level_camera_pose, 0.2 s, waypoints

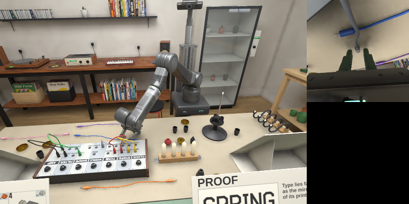R -113 640 768, 19 85 48, -93 0 37, 26. Base. Camera 668, -1 49 87, 100 2 0
R472660442519585548407500537026 B500500500

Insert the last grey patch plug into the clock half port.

R472662442519585548407500536026
